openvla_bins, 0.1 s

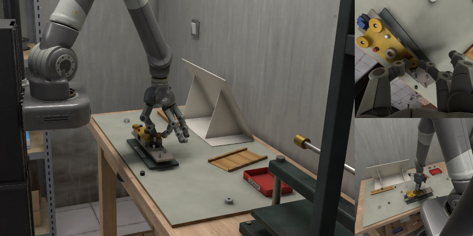R -67 49 1745, -2 94 33, 93 14 -34, 18, tips 0 -23 175, 30 95 176, 0 18 178, -30 100 174. Base. Camera 707, 3 -95 -32

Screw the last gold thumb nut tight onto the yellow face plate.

128 128 128 128 128 128 33 128 127 128 128 128 128 128 129 127 128 128 128 128 128 128
